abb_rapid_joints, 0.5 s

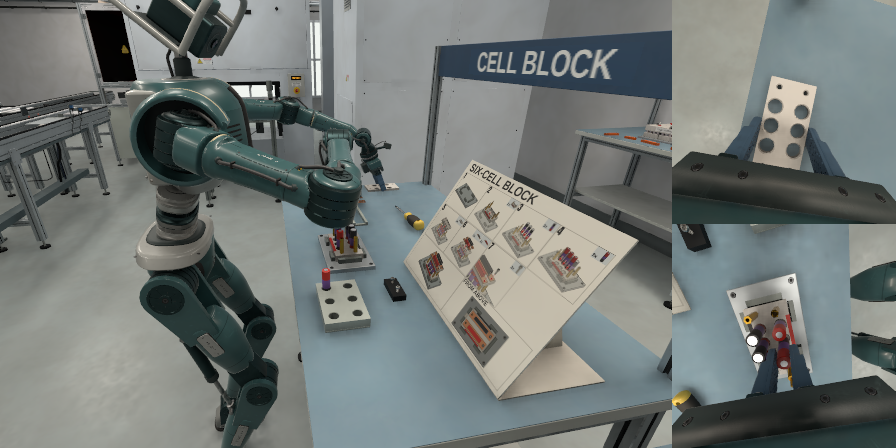R joints 74 35 -81 118 -102 96 -9, 369 -101 92, 0 0 -100, -100 0 0, 17. L joints 83 45 -105 58 -90 49 16, 637 392 15, 37 0 -93, 0 -100 0, 61. Torso joints 430. Base. Camera 208 -950 484, 16 89 -42, 98 -18 -1
T_ROB_R: MoveAbsJ [73.5,35.5,-80.6,118.4,-101.9,96.1,-8.7], vmax, fine, tool0;
T_ROB_R: g_MoveTo 16.8;
T_ROB_L: MoveAbsJ [82.5,45.0,-105.1,58.0,-89.5,48.8,15.5], vmax, fine, tool0;
T_ROB_L: g_MoveTo 61.2;
Set_torso [429.6];
Set_base [0.0,0.0,0.0];

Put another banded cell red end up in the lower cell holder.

T_ROB_R: MoveAbsJ [72.1,35.7,-81.8,118.0,-103.9,94.7,-9.2], vmax, fine, tool0;
T_ROB_R: g_MoveTo 0.0;
T_ROB_L: g_MoveTo 51.8;
Set_base [-0.1,0.1,0.0];
